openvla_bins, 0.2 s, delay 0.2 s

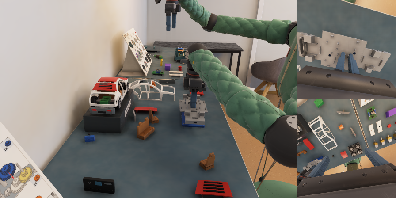R 121 -381 1334, 0 93 38, 32 -36 88, 110. L 186 22 1046, 0 93 37, -10 37 -92, 12. Camera 1336, 1 -93 -38

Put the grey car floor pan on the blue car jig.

128 128 128 128 128 128 255 128 130 128 129 128 128 1
